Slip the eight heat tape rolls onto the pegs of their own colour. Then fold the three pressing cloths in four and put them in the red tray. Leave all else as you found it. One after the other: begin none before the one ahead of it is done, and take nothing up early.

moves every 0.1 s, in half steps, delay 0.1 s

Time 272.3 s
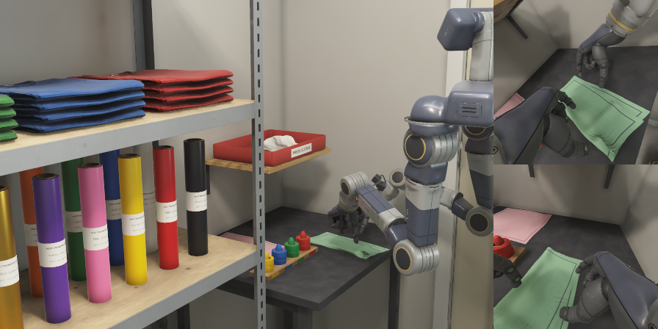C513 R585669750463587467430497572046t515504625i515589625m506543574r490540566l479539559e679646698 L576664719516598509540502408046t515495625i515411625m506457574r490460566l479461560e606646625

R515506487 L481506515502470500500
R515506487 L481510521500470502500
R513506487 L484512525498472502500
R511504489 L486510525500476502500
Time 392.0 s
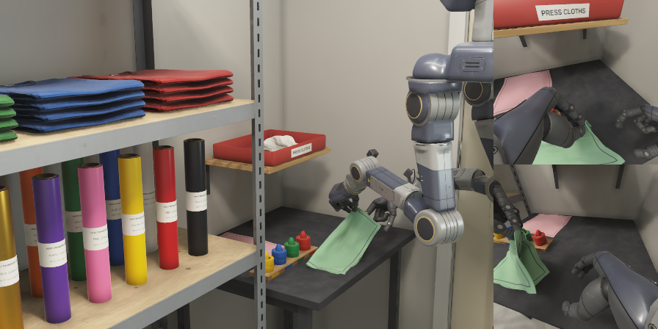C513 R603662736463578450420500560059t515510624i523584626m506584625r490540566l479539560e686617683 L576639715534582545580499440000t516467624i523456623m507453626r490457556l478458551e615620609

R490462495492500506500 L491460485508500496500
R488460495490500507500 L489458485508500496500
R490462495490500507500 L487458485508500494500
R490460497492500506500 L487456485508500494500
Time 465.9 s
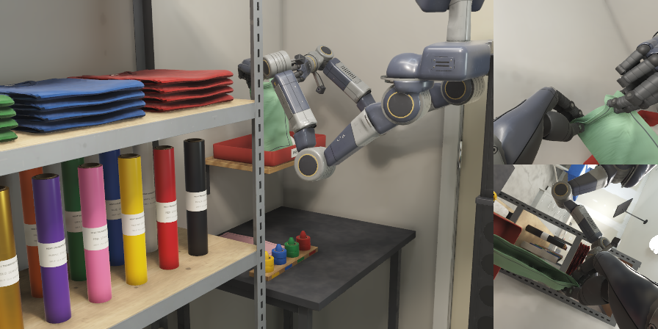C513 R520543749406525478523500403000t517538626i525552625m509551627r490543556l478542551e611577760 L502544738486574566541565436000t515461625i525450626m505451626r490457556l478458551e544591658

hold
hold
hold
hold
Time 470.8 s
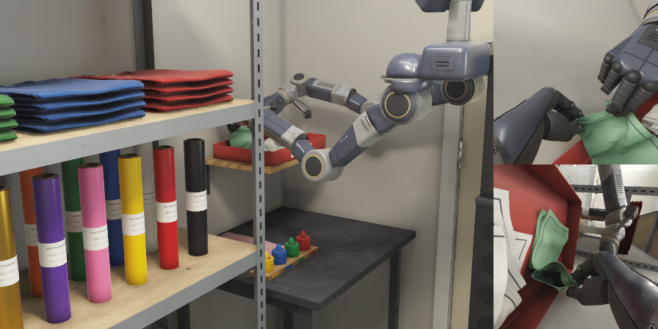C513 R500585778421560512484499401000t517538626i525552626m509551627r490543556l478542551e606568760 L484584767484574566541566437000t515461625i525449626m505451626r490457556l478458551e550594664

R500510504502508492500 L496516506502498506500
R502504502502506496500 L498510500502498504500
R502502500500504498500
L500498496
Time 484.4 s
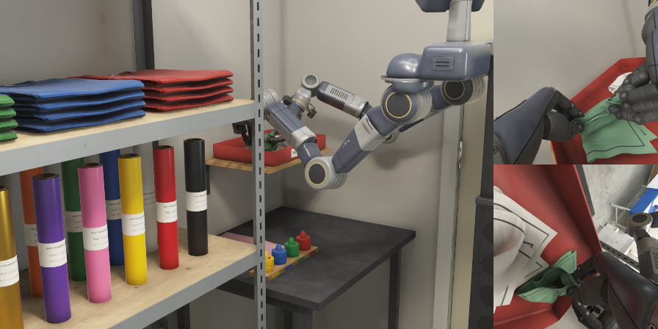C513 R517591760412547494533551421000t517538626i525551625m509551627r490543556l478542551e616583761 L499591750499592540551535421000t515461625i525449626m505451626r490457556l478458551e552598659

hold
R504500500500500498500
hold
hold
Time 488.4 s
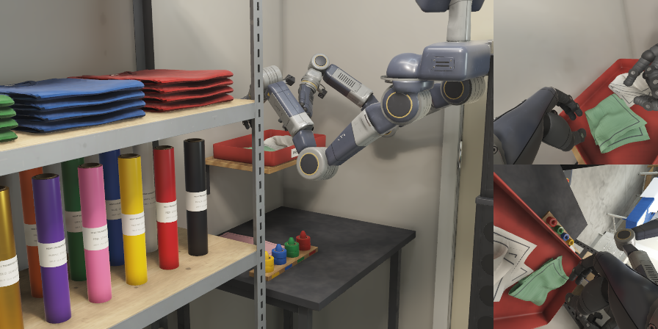C513 R529577758417556495539551423022t515528624i524565625m506566625r490540566l479539560e617578765 L501576740501596529553524419022t515472624i524435626m506434625r490460566l479461559e545590661

R510482499 L504478494
L502488496
hold
hold
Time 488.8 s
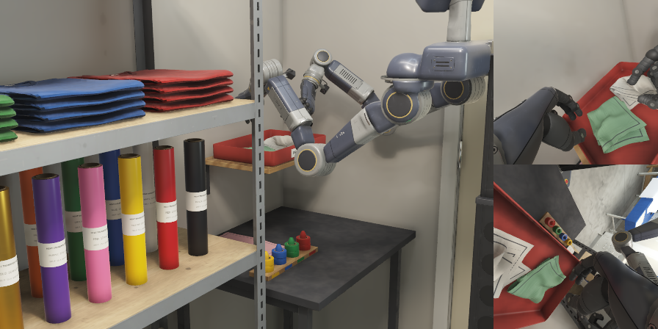C513 R530575758417556495539551423022t515528624i524565625m506566625r490540566l479539560e617577766 L501573739501596529553524419022t515472624i524435626m506434625r490460566l479461559e544589661

R502498498
hold
hold
hold
R502498496
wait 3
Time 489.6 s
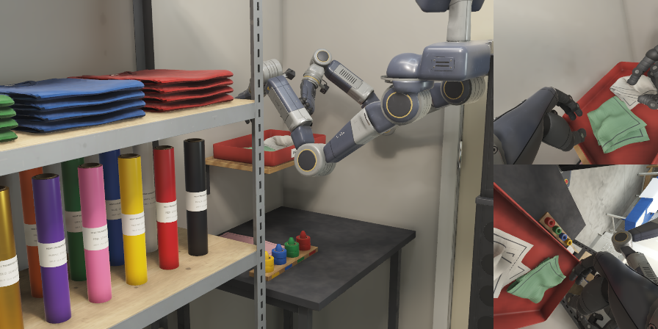C513 R530575758417556495539551423022t515528624i524565625m506566625r490540566l479539560e617577766 L501573739501596529553524419022t515472624i524435626m506434625r490460566l479461559e544589661

R502500500500502498500
R500498506498508496500
R499498518494520492500
R498496532487534489500
R497498544483546483500e488492495
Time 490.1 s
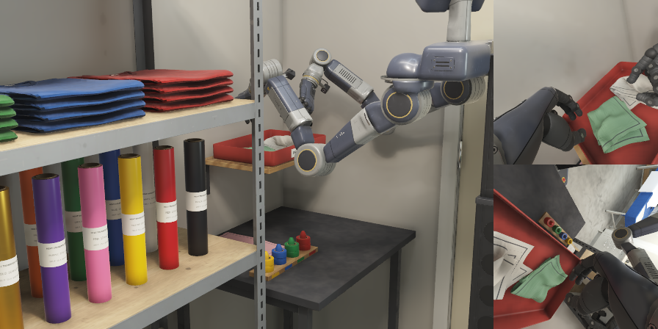C513 R529575761420559501533546418022t515528624i524565625m506566625r490540566l479539560e616576766 L501573739501596529553524419022t515472624i524435626m506434625r490460566l479461559e544589661

R497498552479558477500e481490489
R499500554472566474500e481488489
R501502556468572472500e481486489
R505506552466574470500e481486489
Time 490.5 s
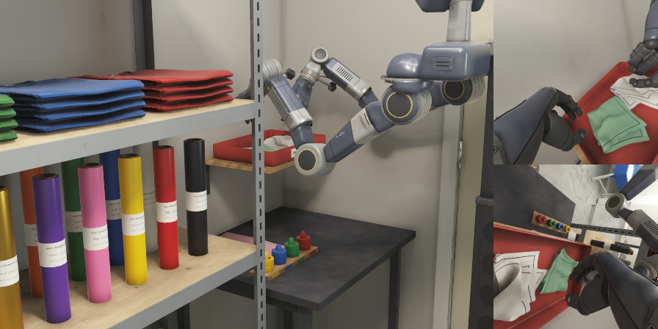C513 R529575774437575521498526403022t515528624i524565625m506566625r490540566l479539560e613574764 L501573739501596529553524419022t515472624i524435626m506434625r490460566l479461559e545589661

R507508546464574470500e481486489
R508510538464572472500e479486489
R508512528466566472500e483488487
R507512520468558474500e487488489
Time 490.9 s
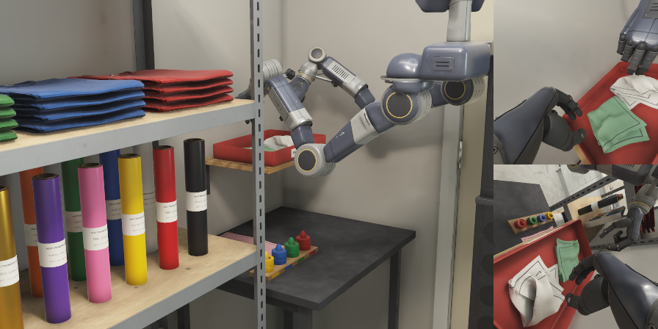C513 R532578784469592524451506413022t515528624i524565625m506566625r490540566l479539560e609571762 L501573739501596529553524419022t515472624i524435626m506434625r490460566l479461559e544589661

R507510512473548480500e487490491
R504508508479538483500e490490493
R504506504487526489500e492492495
R502502500494514494500
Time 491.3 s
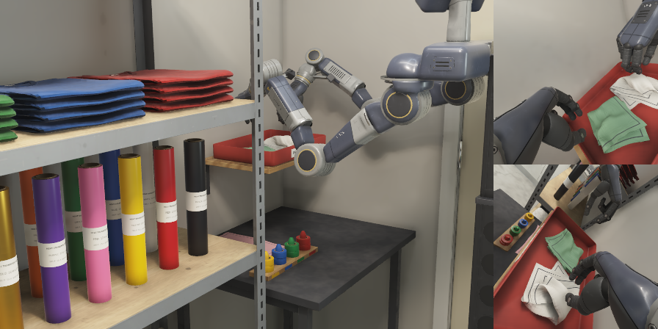C513 R533581786489599512425500434022t515528624i524565625m506566625r490540566l479539560e607570760 L501573739501596529553524419022t515472624i524435626m506434625r490460566l479461559e544589661

hold
hold
R504502498500504500500t500498500i500502500m500501500
R506506500498512498500t500490500i500510500m500510500
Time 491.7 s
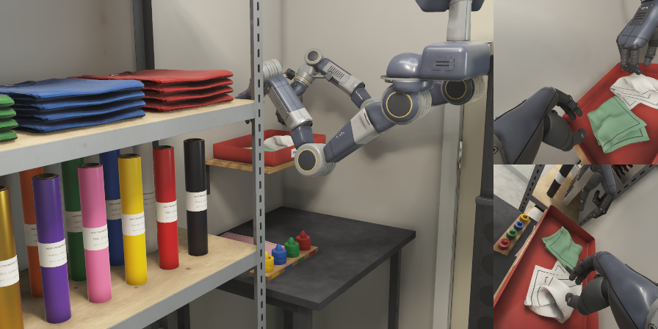C513 R533581786491599511422500437022t515528624i524565625m506566625r490540566l479539560e607570760 L501573739501596529553524419022t515472624i524435626m506434625r490460566l479461559e545589661

R508510500496518498500t500482500i500518500m500518500
R508512500496522498500t500485500m500515500
R508514498496522498500
R508516498496522498500
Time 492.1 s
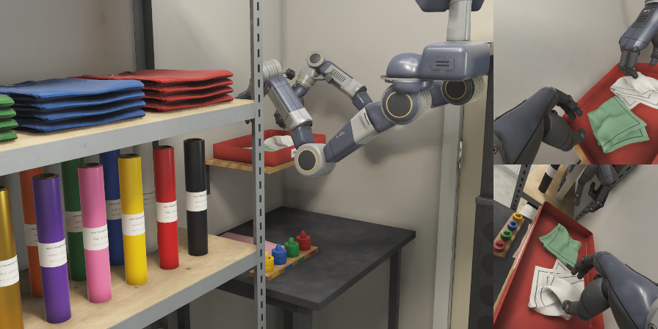C513 R535584787494599509414499449055t515512625i524582625m506583626r490540566l479539560e608575758 L501573739501596529553524419022t515472624i524435626m506434625r490460566l479461559e545589661

R508524500496524496500
R506534500496522496500
R502542498498516498500
R500546496498510500500
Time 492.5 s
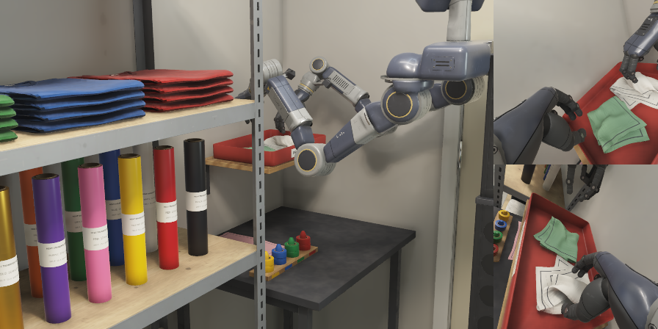C513 R536590787498600506407500463058t515510625i524583625m506584626r490540566l479539560e610582756 L501573739501596529553524419022t515472624i524435626m506434625r490460566l479461559e545589661

R504540496
R506530498498502498500
R504516500
hold
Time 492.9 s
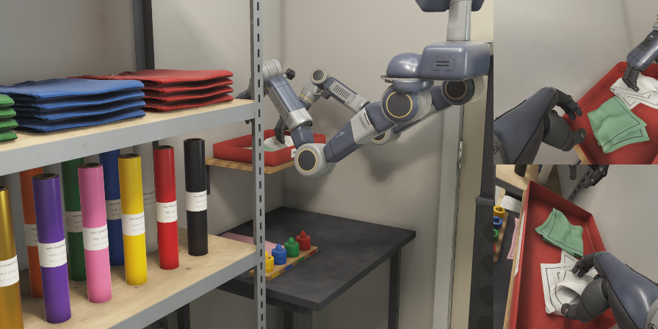C513 R536598786499600505406500467058t515510625i524583625m506584626r490540566l479539560e612585754 L501573739501596529553524419022t515472624i524435626m506434625r490460566l479461559e545589661

hold
hold
Rt500506500i500495500m500495500
hold
Ri500495500m500495500
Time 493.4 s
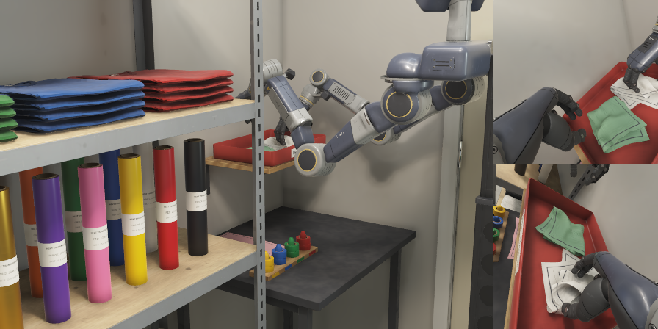C513 R536599786499600505406500467050t515514625i524580625m506580626r490540566l479539560e612585754 L501573739501596529553524419022t515472624i524435626m506434625r490460566l479461559e545589661

Rt500504500i500495500m500494500
Rt500504500i500495500m500494500
Rt500504500i500495500m500494500
Rt500504500i500495500m500494500
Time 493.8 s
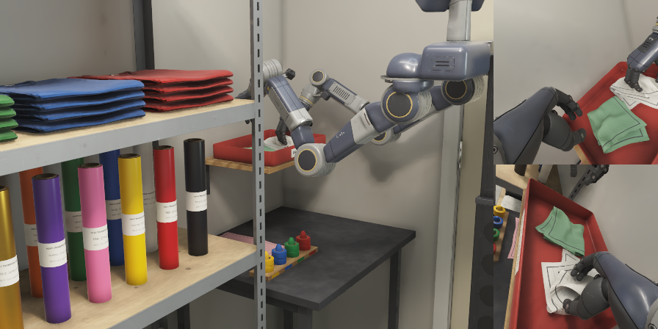C513 R536599786499600505406500467039t515519625i524574625m506573626r490540566l479539560e612585754 L501573739501596529553524419022t515472624i524435626m506434625r490460566l479461559e545589661

Rt500504500i500495500m500494500
Rt500505500i500495500m500494500
Rt500505500i500495500m500494500
Rt500505500i500495500m500494500
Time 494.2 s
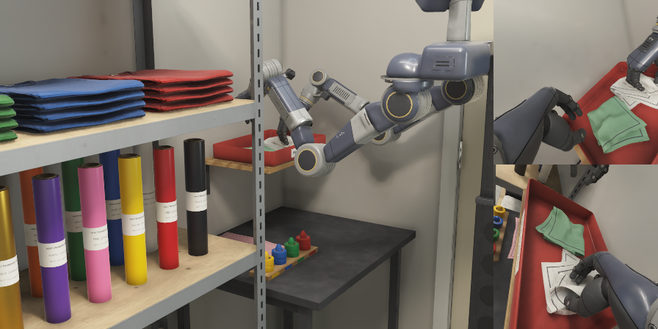C513 R536599786499600505406500467027t515524625i524567625m506565626r490540566l479539560e612585754 L501573739501596529553524419022t515472624i524435626m506434625r490460566l479461559e545589661

Rt500505500i500495500m500494500
Rt500505500i500495500m500494500
Rt500505500i500494500m500494500
Rt500505500i500494500m500494500
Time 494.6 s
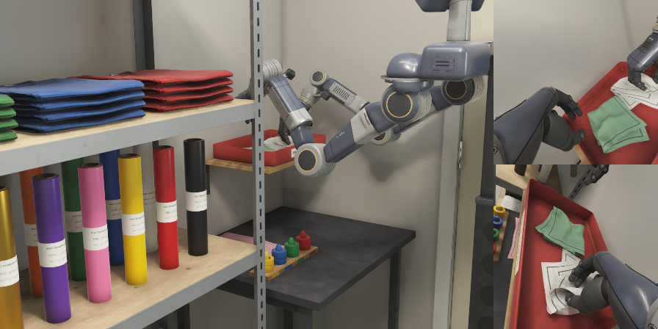C513 R536599786499600505406500467014t515530625i524561626m506557626r490540566l479539560e612585754 L501573739501596529553524419022t515472624i524435626m506434625r490460566l479461559e545589661

Rt500505500i500494500m500494500
Rt500506500i500494500m500494500
R504498498t500506500i500494500m500494500
Rt500506499i499493499m500494499
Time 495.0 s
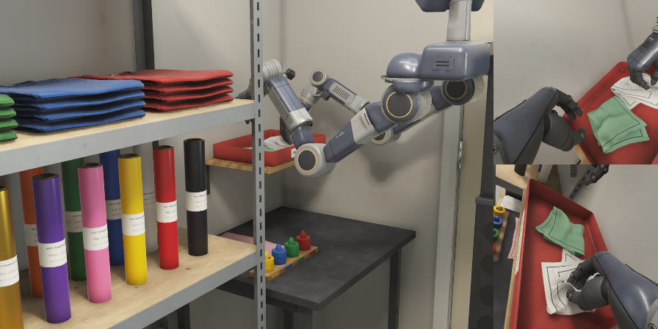C513 R536599786499600505406500467001t515536625i524554626m506551626r490540566l479539560e612585754 L501573739501596529553524419022t515472624i524435626m506434625r490460566l479461559e545589661

Rt500507500i499493499
Rt500505499i499496499m500497498
Rt501514496i498493498m499492496r500500498l500500499
Rt502522491i497490496m498488493r500500497l500500497
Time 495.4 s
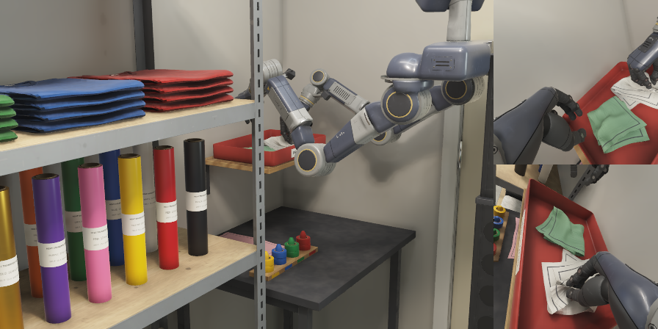C513 R536599786499600505406500467000t515536626i524550626m507550627r490540566l479539559e612585754 L501573739501596529553524419022t515472624i524435626m506434625r490460566l479461559e545589661

Rt502527489i497488495m498486492r500500497
Rr500500497l501500497
Rr500500497
Ri495491496r500500497l501501498
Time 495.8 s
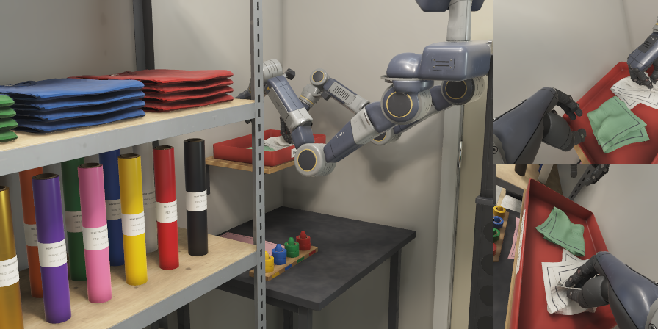C513 R536599786499600505406500467000t515536625i526547625m504550627r490540562l479539555e612585754 L501573739501596529553524419022t515472624i524435626m506434625r490460566l479461559e545589661

Rr500500497l500500498
R502496498m501486492l500500498
R502486500500502502500r500501497l500500498
R502472500498504504500l500501498
R504454500496504504500
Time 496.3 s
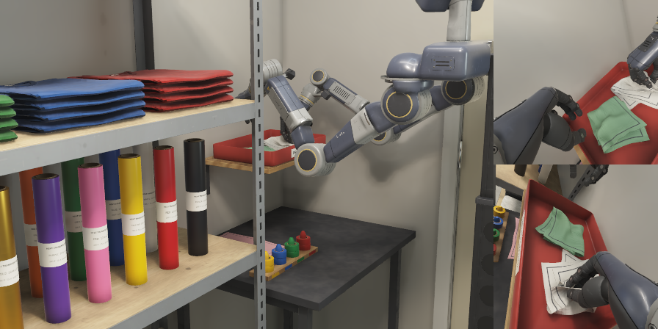C513 R536597787498600504405499468000t514536625i524549625m505550627r490540558l479540553e611585755 L501573739501596529553524419022t515472624i524435626m506434625r490460566l479461559e545589661

R504442500496506502500r500501499l500501499
R506436500496506502500l500501499
R506434498496506504500r499501499
R504436496496506504500r499501499
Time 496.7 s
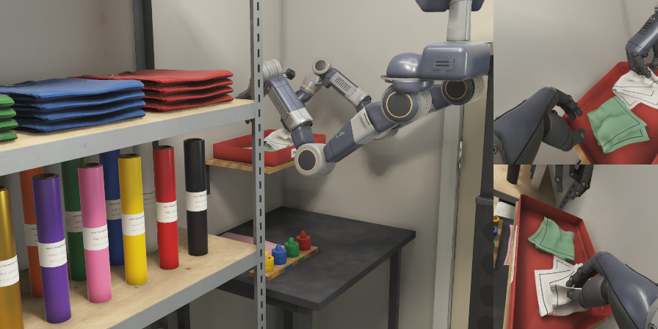C513 R537585787495600502404496471000t514536625i524549625m505550627r490541557l478541551e609579757 L501573739501596529553524419022t515472624i524435626m506434625r490460566l479461559e545589661

R502438494494506504500
R502440496494506506500r500502499
R504442498495508508500
R508442496495508512500
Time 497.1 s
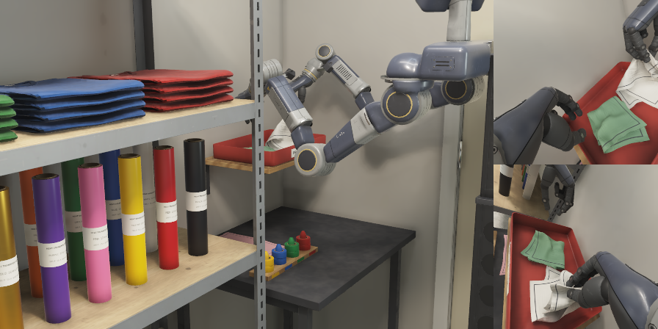C513 R536571786491600498403491476000t514536625i524549625m505550627r490543556l478542551e607573758 L501573739501596529553524419022t515472624i524435626m506434625r490460566l479461559e545589661

R510442493495508514500
R508446494495510516500
R507450492495510516500
R507454492495510518500
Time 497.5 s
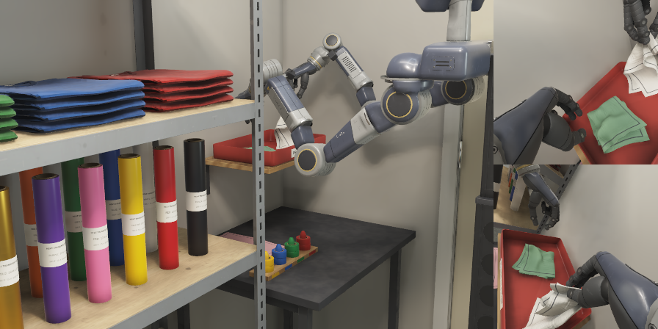C513 R537559785480598495404479484000t514536625i524549625m505550627r490543556l478542551e606572758 L501573739501596529553524419022t515472624i524435626m506434625r490460566l479461559e545589661

R509454491495510518500
R509456491493510516500
R508454494493508516500
R508454496495508518500
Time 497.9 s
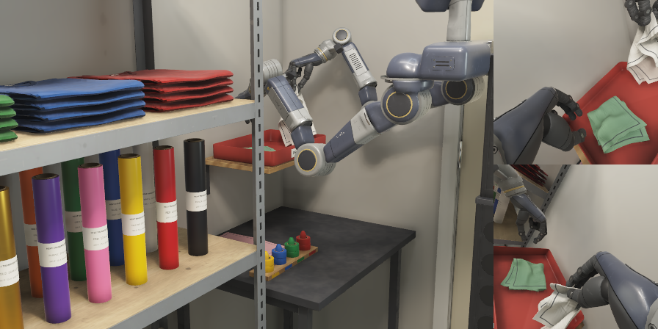C513 R538550784467594493406466492000t514537625i524549625m505550627r490543556l478542551e605572757 L501573739501596529553524419022t515472624i524435626m506434625r490460566l479461559e545589661

R508454494495510518500
R507458492495510516500
R507462492497508514500
R506472494497506510500
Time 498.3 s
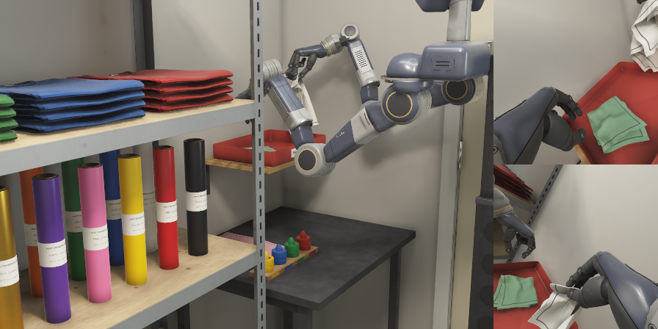C513 R539540783454589493411454500000t514537625i524549625m505550627r490543556l478542551e604572756 L501573739501596529553524419022t515472624i524435626m506434625r490460566l479461559e545589661

R506482496496504508500
R504490498
hold
hold
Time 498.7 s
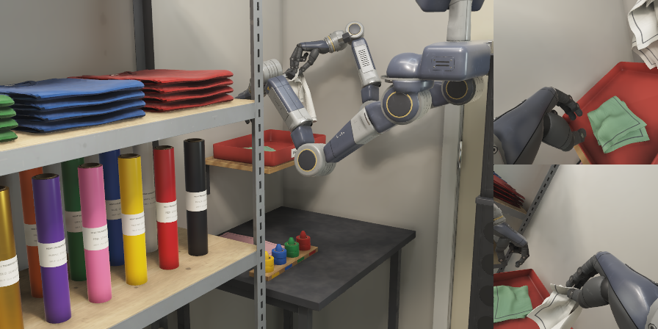C513 R539537782450586493413450503000t514537625i524549625m505550627r490543556l478542551e604572755 L501573739501596529553524419022t515472624i524435626m506434625r490460566l479461559e545589661

hold
hold
R504498498
hold
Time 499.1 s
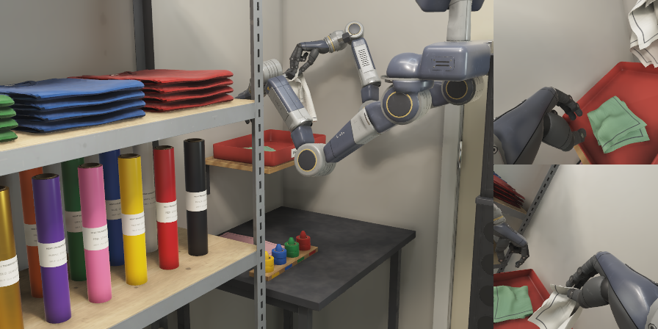C513 R539537782450586493413450503000t514537625i524549625m505550627r490543556l478542551e604572755 L501573739501596529553524419022t515472624i524435626m506434625r490460566l479461559e545589661

hold
hold
hold
hold
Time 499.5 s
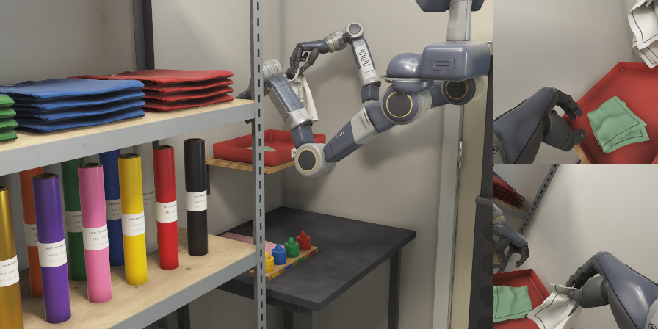C513 R539537782450586493413450503000t514537625i524549625m505550627r490543556l478542551e604572755 L501573739501596529553524419022t515472624i524435626m506434625r490460566l479461559e545589661

hold
hold
hold
hold
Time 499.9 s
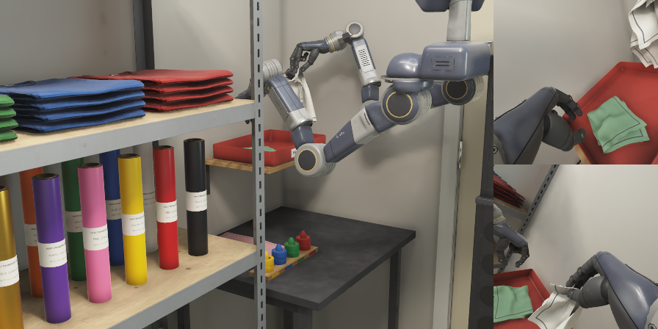C513 R539537782450586493413450503000t514537625i524549625m505550627r490543556l478542551e604572755 L501573739501596529553524419022t515472624i524435626m506434625r490460566l479461559e545589661

hold
hold
hold
hold
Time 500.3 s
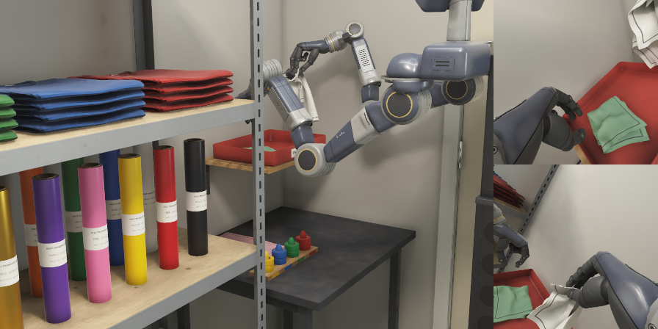C513 R539537782450586493413450503000t514537625i524549625m505550627r490543556l478542551e604572755 L501573739501596529553524419022t515472624i524435626m506434625r490460566l479461559e545589661

hold
hold
hold
hold
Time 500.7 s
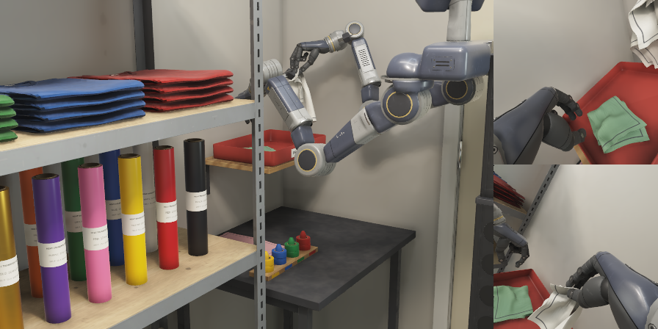C513 R539537782450586493413450503000t514537625i524549625m505550627r490543556l478542551e604572755 L501573739501596529553524419022t515472624i524435626m506434625r490460566l479461559e545589661

hold
hold
hold
hold
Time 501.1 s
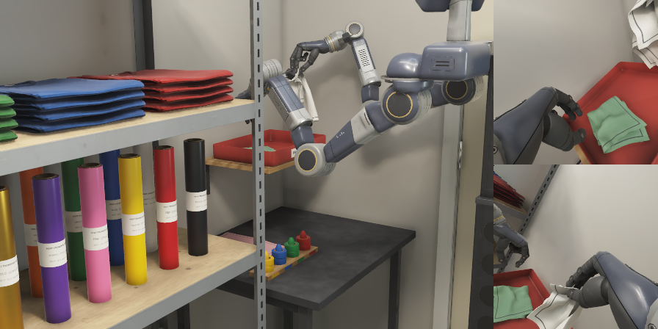C513 R539537782450586493413450503000t514537625i524549625m505550627r490543556l478542551e604572755 L501573739501596529553524419022t515472624i524435626m506434625r490460566l479461559e545589661

hold
hold
hold
B497500500
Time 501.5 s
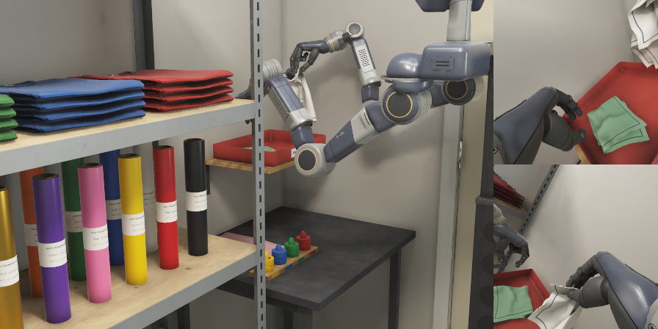C513 R539537782450586493413450503000t514537625i524549625m505550627r490543556l478542551e604572755 L501573739501596529553524419022t515472624i524435626m506434625r490460566l479461559e545589661

B486500500
B472500500
B463500500
B464500500
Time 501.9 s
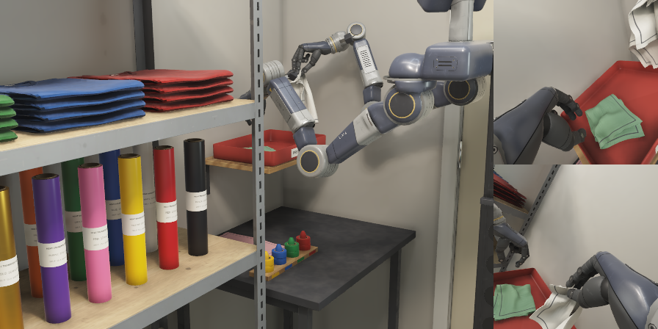C513 R544538778450587492413451503000t514537625i524549625m505550627r490543556l478542551e612572749 L507574735502596529553524418022t515472624i524435626m506434625r490460566l479461559e553589655

B475500500
hold
hold
hold
